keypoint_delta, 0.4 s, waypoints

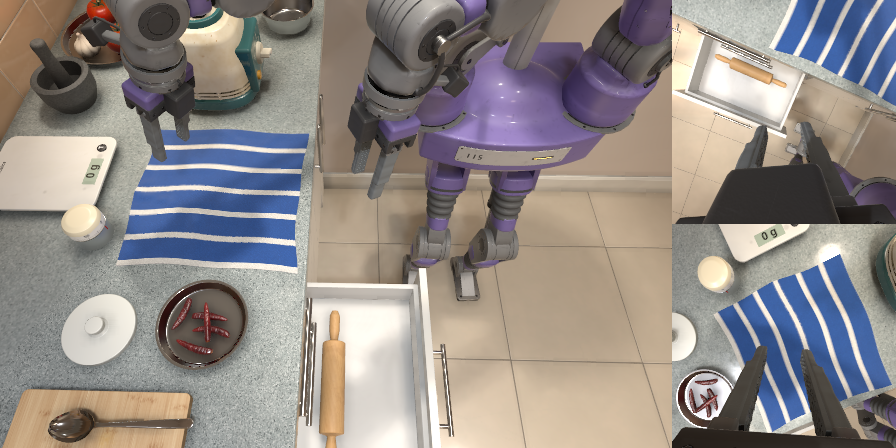R -251 488 428, -23 97 7, 52 7 85, 38. L 35 492 363, -14 99 -4, -45 -3 89, 37. Camera 1090, -2 86 51, 100 2 0

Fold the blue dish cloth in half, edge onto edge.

R451552514501498494460493493 L430554542509499508469497506
